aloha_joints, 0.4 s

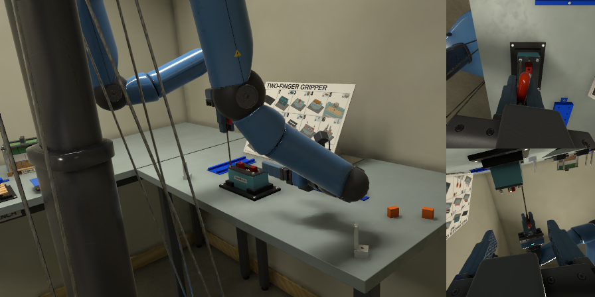R joints 31 0 53 79 -105 51, 355 -135 921, 22 98 0, -98 22 0, 80. L joints -23 -2 111 1 -109 93, 391 79 990, 0 -1 -100, 94 -35 0, 16. Torso joints 843. Base. Camera -410 -699 1238, 68 68 -27, 68 -72 -10
[-0.407, -0.029, 1.936, 0.012, -1.902, 1.623, 0.17, 0.545, -0.005, 0.918, 1.372, -1.824, 0.891, 0.85, 0.843, 0.000, 0.000, 0.000]

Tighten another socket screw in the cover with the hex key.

[-0.409, -0.031, 1.934, 0.007, -1.896, 0.853, 0.09, 0.544, -0.006, 0.919, 1.372, -1.823, 0.892, 0.85, 0.843, 0.000, 0.000, 0.001]
